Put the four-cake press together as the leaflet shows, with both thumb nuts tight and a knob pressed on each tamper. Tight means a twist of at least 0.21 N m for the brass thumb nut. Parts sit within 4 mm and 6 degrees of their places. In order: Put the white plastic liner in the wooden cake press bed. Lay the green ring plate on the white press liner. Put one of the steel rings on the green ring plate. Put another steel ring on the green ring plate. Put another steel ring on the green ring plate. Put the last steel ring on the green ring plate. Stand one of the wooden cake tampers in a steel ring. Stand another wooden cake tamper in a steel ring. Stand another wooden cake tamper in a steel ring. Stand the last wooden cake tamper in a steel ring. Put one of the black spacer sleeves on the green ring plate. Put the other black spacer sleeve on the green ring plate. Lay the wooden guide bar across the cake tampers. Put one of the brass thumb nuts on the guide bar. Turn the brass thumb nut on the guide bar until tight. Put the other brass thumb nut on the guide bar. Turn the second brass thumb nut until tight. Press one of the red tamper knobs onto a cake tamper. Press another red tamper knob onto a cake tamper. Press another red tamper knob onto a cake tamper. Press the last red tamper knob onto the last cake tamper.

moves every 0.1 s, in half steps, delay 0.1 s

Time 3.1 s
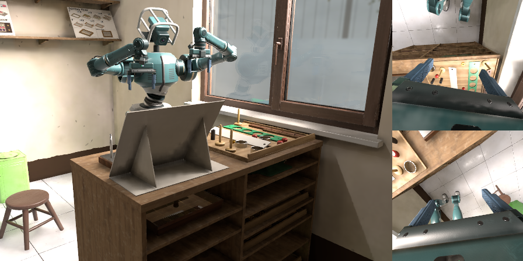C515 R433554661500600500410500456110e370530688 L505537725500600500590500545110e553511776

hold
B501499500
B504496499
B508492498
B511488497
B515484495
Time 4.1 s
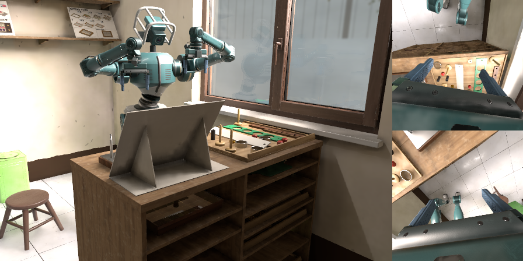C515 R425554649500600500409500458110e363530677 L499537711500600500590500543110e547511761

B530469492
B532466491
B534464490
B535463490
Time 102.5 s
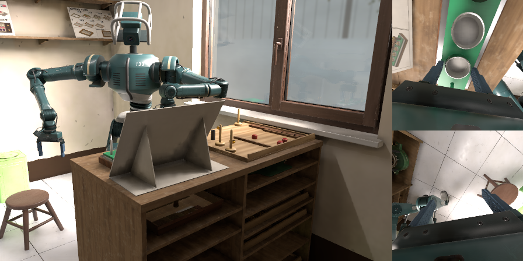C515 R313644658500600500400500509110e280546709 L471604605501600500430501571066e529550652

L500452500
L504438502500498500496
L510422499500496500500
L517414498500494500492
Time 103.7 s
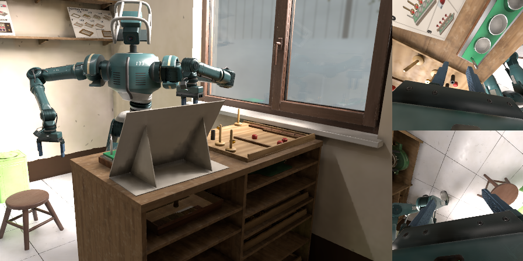C515 R313644658500600500400500509110e280545708 L500575605500600501410500544042e540538667

L599494502499468499500
L598492503500468500495
L598492503500470500500
L593496502501470499496
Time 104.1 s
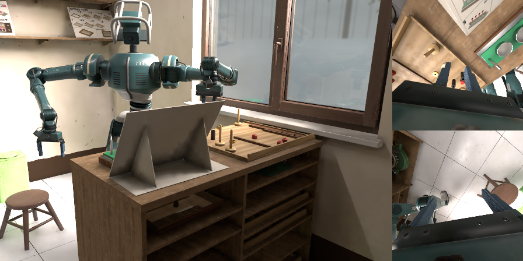C515 R313644658500600500400500509110e280545708 L519574606500600500403500525032e543537674

L582504499500474497500
L567516494499480499500
L547528491499488499500
L530538488500494500500
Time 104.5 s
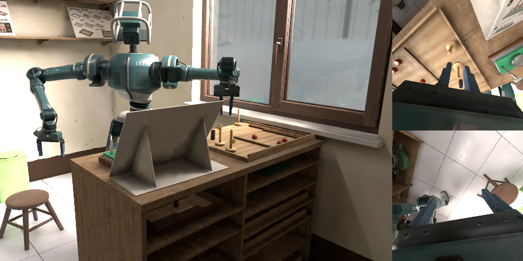C515 R313644658500600500400500509110e280545708 L537574606500600500400500506028e545537678

L516542485
L512542486
L509532489
L507520493
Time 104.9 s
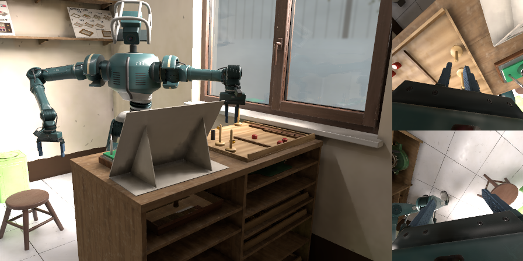C515 R313644658500600500400500509110e280545708 L542584603500600500400500503028e544538677

L504510496
hold
L500500500
hold
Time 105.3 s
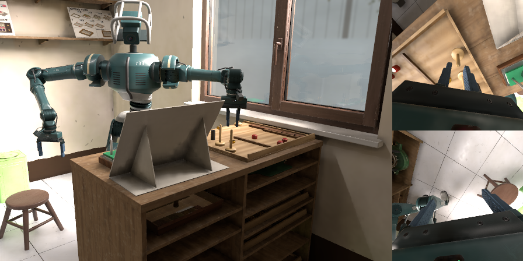C515 R313644658500600500400500509110e280545708 L543586602500600500400500503028e544539676

hold
L499506501
L500514503
L500522503
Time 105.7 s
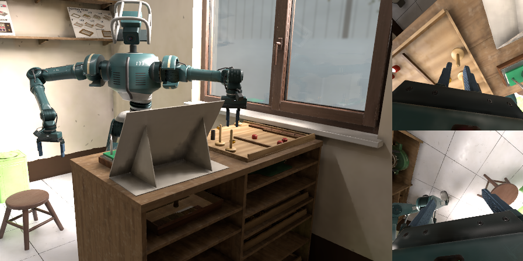C515 R313644658500600500400500509110e280545708 L542586602500600500400500503028e544539677

L500528503500500500503
L499532501
L499532501500500500497
L500528500
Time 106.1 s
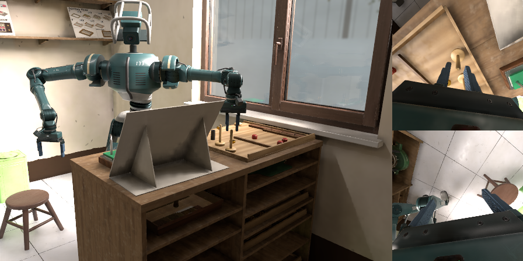C515 R313644658500600500400500509110e280545708 L542592603500600500400500503031e544540677

L500522500
L500516500
L500512500
L500506500
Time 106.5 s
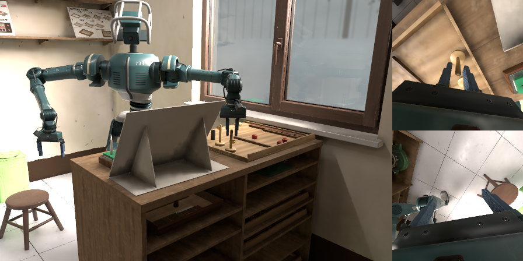C515 R313644658500600500400500509110e280545708 L542597603500600500400500503027e544540678

hold
hold
L500500500499500499492
hold
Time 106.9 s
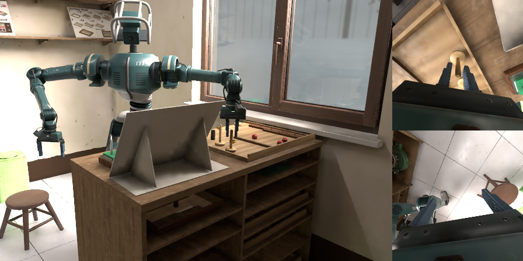C515 R313644658500600500400500509110e280545708 L542598603500600500400500503027e544540678

hold
hold
L500500500501500501493
hold
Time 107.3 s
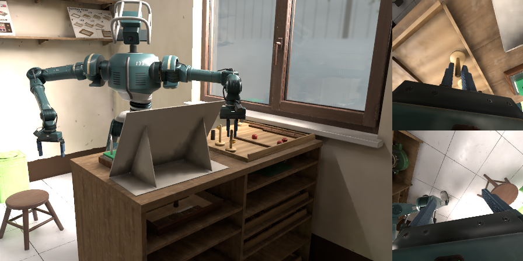C515 R313644658500600500400500509110e280545708 L542598603501600499400501503019e544540678

L500500500500500500496
hold
L500500500500500500496
L500500500
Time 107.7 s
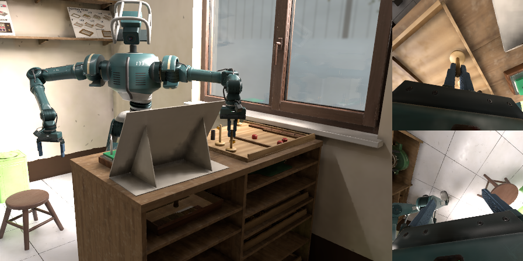C515 R313644658500600500400500509110e280545708 L542598603500600500400500503011e544540678

hold
hold
L499486501
L500470503
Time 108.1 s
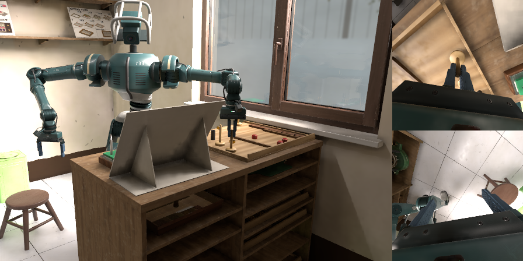C515 R313644658500600500400500509110e280545708 L542598603500600500400500503011e544540678

L500454506
L497442506
L487430504
L473426504501504499500
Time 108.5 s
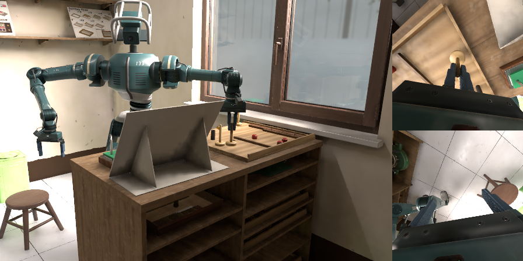C515 R313644658500600500400500509110e280545708 L542587604500600500400500503011e545538678

L452442502501510499500
L432464501500516500500
L414484500500520500500
L404492498501524501500
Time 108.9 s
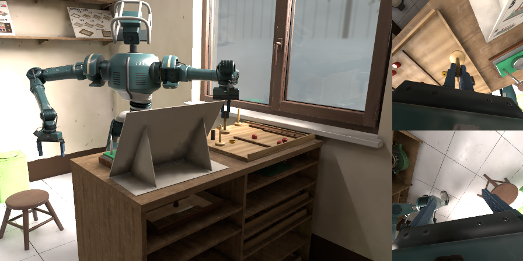C515 R313644658500600500400500509110e280545708 L530576604501600500401501512011e544538675

L401496495501524501500e487500466
L404498492500522500500
L405498488500522500500
L408496483501522501500
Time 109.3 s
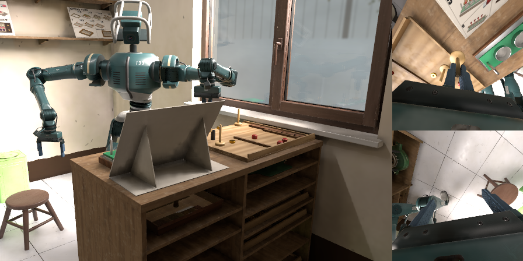C515 R313644658500600500400500509110e280545708 L509575602501600500404501529011e540539666

L407496473500520503500e464500440
L406498468499518501500
L407500464500518500500
L412500460500516500500
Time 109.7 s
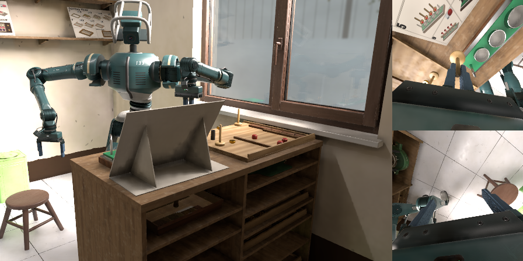C515 R313644658500600500400500509110e280545708 L489575596500600500410500543011e531540652

L412498457500516500500
L412498454499516501500e438480441
L412498452499516501500
L415498452499514501500
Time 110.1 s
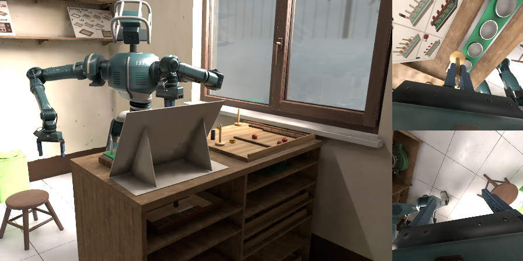C515 R313644658500600500400500509110e280545708 L472575588500600501415500552011e520538642

L413500453500514500500
L413500453500514500500
L410500453497516500500
L412498454497516500500
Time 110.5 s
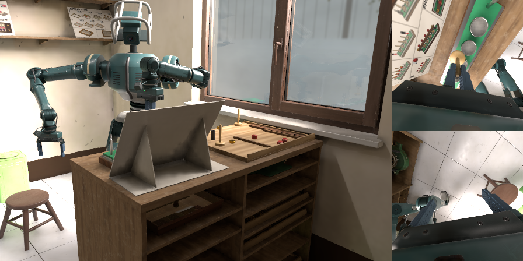C515 R313644658500600500400500509110e280545708 L453574577500600501421500561011e503536630

L419498459499514501500
L430498465499512501500
L447508473499510499500
L464520482499506499500
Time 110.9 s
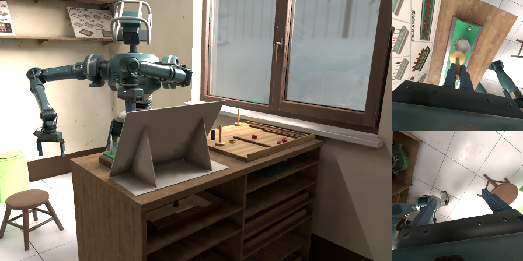C515 R313644658500600500400500509110e280545708 L436574568500600501428500569011e483533625

L482530490499502501500
L494536497
L500532500
L501524501
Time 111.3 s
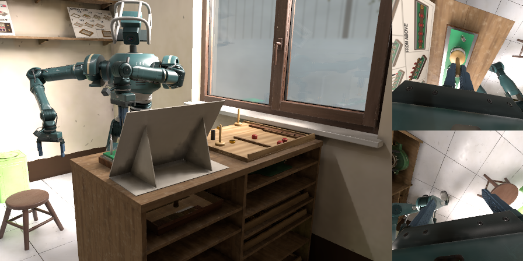C515 R313644658500600500400500509110e280545708 L431580566500600500430500571011e477535624

hold
L500504500
hold
hold
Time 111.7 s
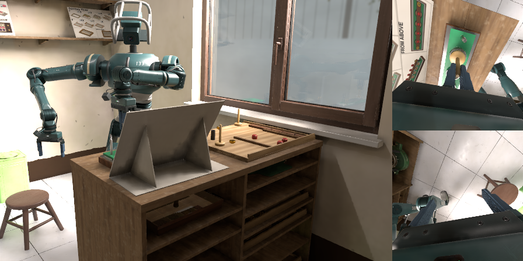C515 R313644658500600500400500509110e280545708 L431583566500600500430500571011e478537624

L499500501
L499502501
L499504501
L501504501
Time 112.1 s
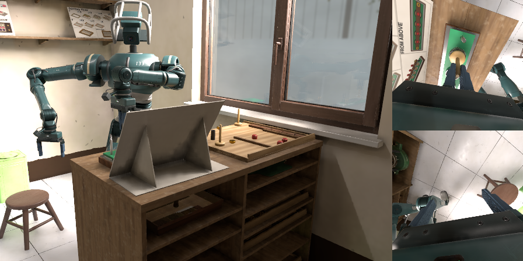C515 R313644658500600500400500509110e280545708 L431583566500600500430500571011e478537624

L501506501
L500508500
L500508500
L500506500
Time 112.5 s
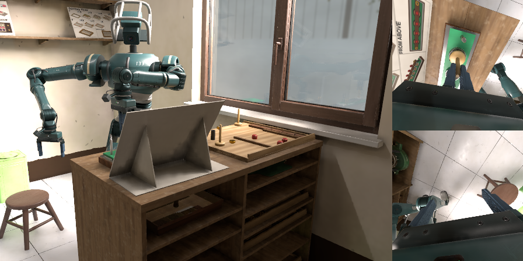C515 R313644658500600500400500509110e280545708 L431585566500600500430500571011e478538624

L501504501
hold
hold
hold
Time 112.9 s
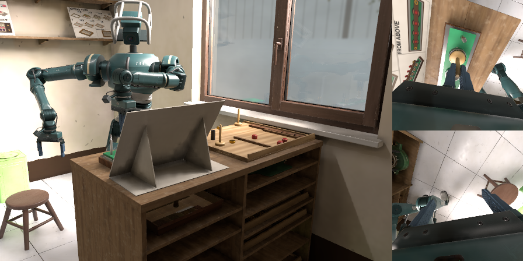C515 R313644658500600500400500509110e280545708 L431586566500600500430500571011e478539624

L499506499
L500510497
L501514499
L500514500
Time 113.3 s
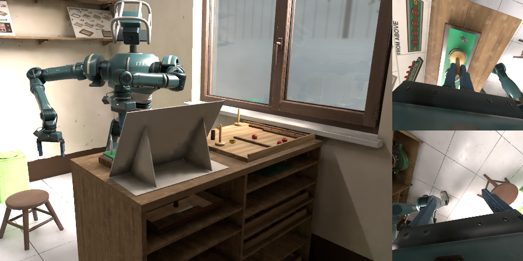C515 R313644658500600500400500509110e280545708 L431587566500600500430500571011e478539624

L500514500
L500512500
L501510501
L501508501
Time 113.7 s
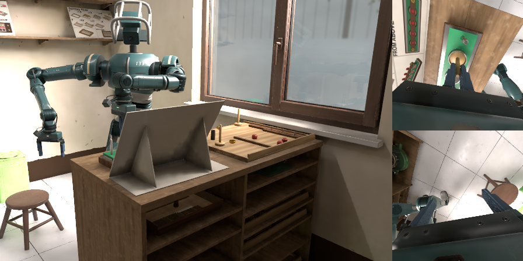C515 R313644658500600500400500509110e280545708 L431590566500600500430500571011e478540624

hold
hold
L500502500500500500517
hold
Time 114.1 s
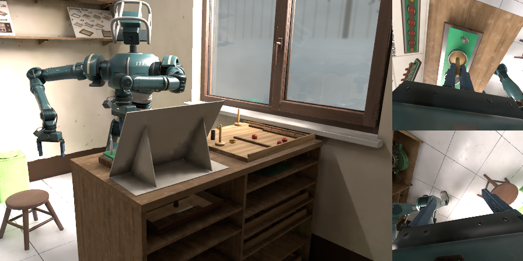C515 R313644658500600500400500509110e280545708 L431590566500600500430500571011e479541624

hold
hold
hold
hold
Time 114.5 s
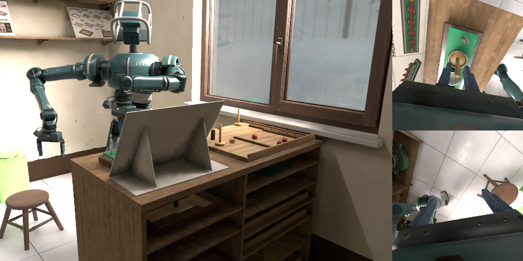C515 R313644658500600500400500509110e280545708 L431591566500600500430500571028e479541624

L499486499
L499468499
L500450500
L508440506
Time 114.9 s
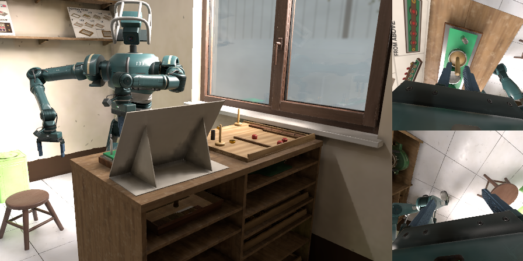C515 R313644658500600500400500509110e280545708 L431586566500600500430500571028e478538624

L536448526500498500500
L567464544500494500500
L588484551500490500500
L592498550503488500500
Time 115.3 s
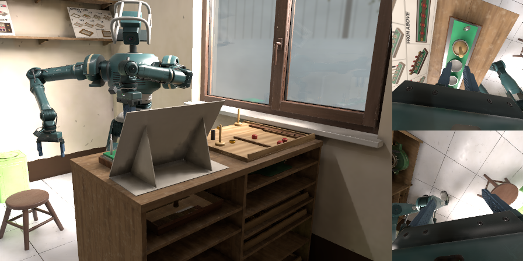C515 R313644658500600500400500509110e280545708 L441576573500600499428501569028e494536627

L591502549503486500500
L591502549501486499500
L592500553501486499500
L594500554501486501500
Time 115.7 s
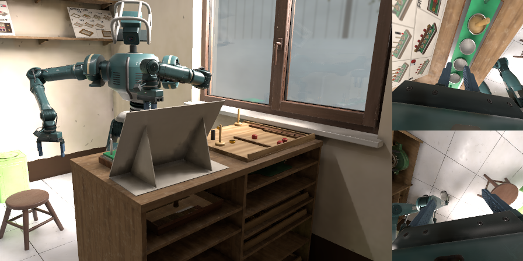C515 R313644658500600500400500509110e280545708 L458576582500600499422501563028e509537634

L591502551501486501500
L591502549501486499500
L588502551501486499500
L589502556500486500500
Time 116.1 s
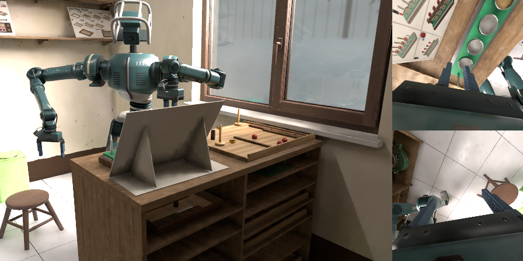C515 R313644658500600500400500509110e280545708 L477577593500600499416501554028e527538647

L589500556500486500500
L588498551503486500500
L588496548503486500500
L591496549501486499500
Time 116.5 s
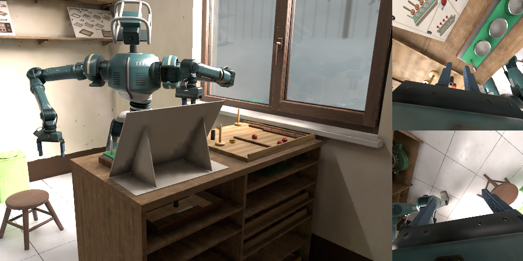C515 R313644658500600500400500509110e280545708 L496577605500600499411500545028e539538665

L594498551500486500500
L594500551500486500500
L585502546501486499500
L571504540501488499500e511498561
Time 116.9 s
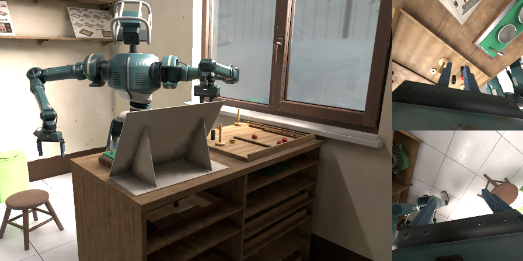C515 R313644658500600500400500509110e280545708 L516576616500600499406500535028e546536684

L555516531500492500500
L539528523500496500500
L527534516
L518534513
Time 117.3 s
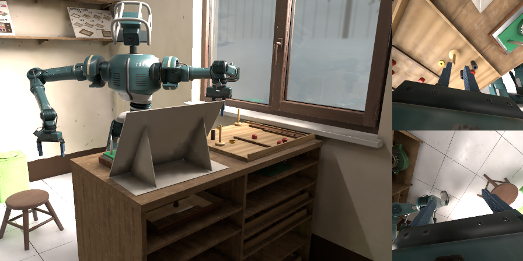C515 R313644658500600500400500509110e279546709 L529580624500600500404500529028e548534697

L510528510
L506520506
L503512503
hold
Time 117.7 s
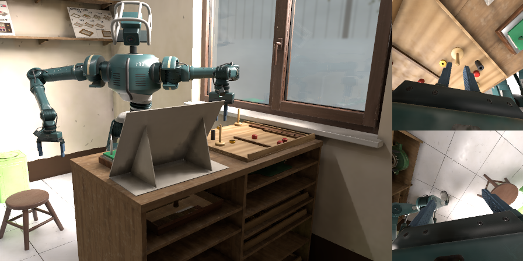C515 R313644658500600500400500509110e279546709 L532586626500600500404500529028e548534699

hold
hold
L500506500
L500514500
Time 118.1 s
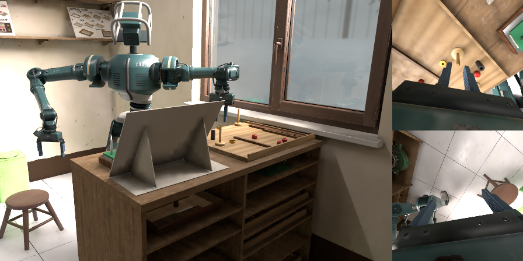C515 R313644658500600500400500509110e279546709 L532586626500600500404500529028e548534699

L500524500
L503530500500500500503
L503532500
L500530500500498500496
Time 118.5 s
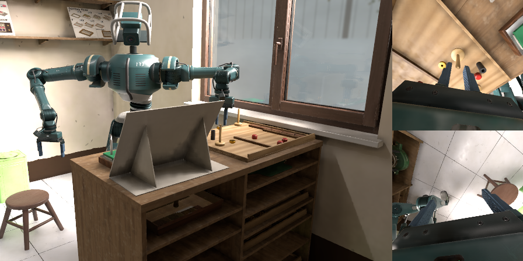C515 R313644658500600500400500509110e279546709 L532592626500600500404500529031e548534699

L500526500
L501522501500500500500
L500516500
L499512499
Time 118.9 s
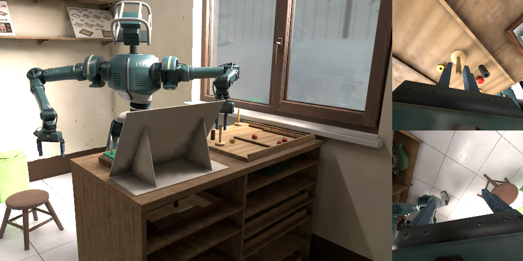C515 R313644658500600500400500509110e279546709 L532597626500600500404500528027e548534699

L499508499
hold
hold
hold
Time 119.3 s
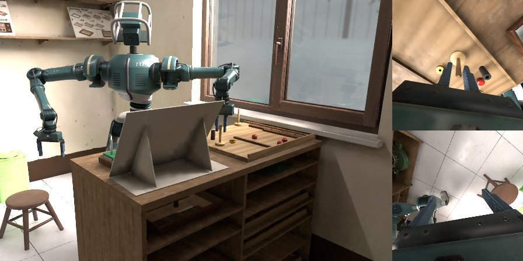C515 R313644658500600500400500509110e279546709 L532598626500600500404500528027e548534699

L499500501500500500492
hold
L497500500
hold
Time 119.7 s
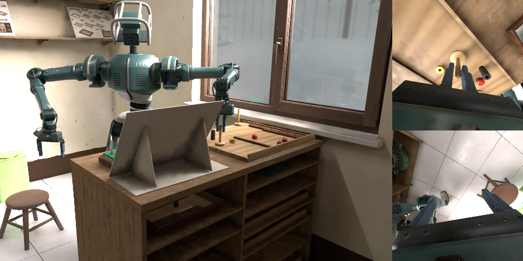C515 R313644658500600500400500509110e279546709 L532598626500600500404500528019e548534699

L500500500500500500493
hold
L500500500500500500496
hold
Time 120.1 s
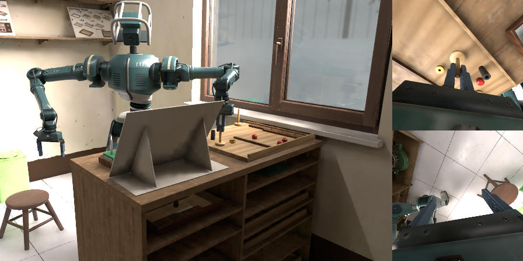C515 R313644658500600500400500509110e279546709 L532598626500600500404500528012e548534699

L500500500500500500496
hold
hold
hold
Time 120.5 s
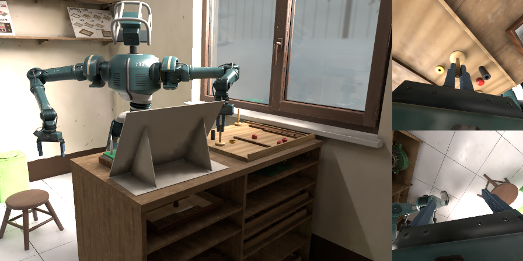C515 R313644658500600500400500509110e279546709 L532598626500600500404500528011e548534699

L500486500
L499468501
L497450500
L496438498
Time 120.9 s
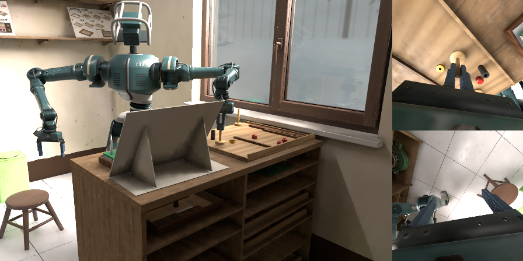C515 R313644658500600500400500509110e279546709 L531595626500600500404500528011e548534699

L489428491500502500500
L478424485500504500500
L459440475500508500500
L441462465501512501500
